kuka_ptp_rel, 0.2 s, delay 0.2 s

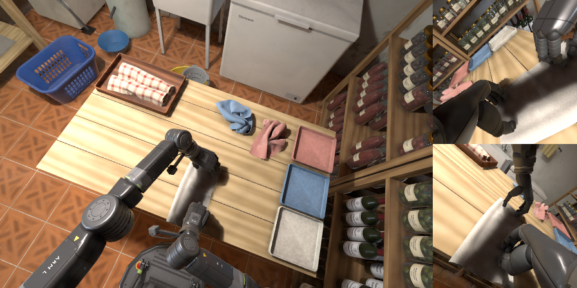R joints 48 20 -67 114 15 -98 70, 431 -22 16, 3 1 -100, 100 0 3, 14, tips 14 32 124, 21 61 126, 4 61 125, -13 55 122, -28 57 109. L joints 78 -6 -66 9 101 -74 -84, 611 3 16, 0 -2 -100, 0 100 -2, 50, tips 15 -14 125, 21 -79 125, 4 -80 125, -13 -80 122, -27 -82 109. Torso joints 329. Base. Camera 385 -48 858, 39 5 -92, 34 -93 9

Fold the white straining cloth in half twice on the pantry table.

R: PTP_REL {A1 -0.38, A2 0.14, A3 -0.27, A4 1.24, A5 -0.36, A6 -0.85, A7 0.51}
R: GRIP(12.9)
R: SET_little({little_x 0.0, little_y -1.1, little_z 0.0})
L: PTP_REL {A1 -1.89, A2 4.40, A3 -0.43, A4 10.18, A5 -1.37, A6 1.43, A7 5.46}
L: GRIP(47.2)
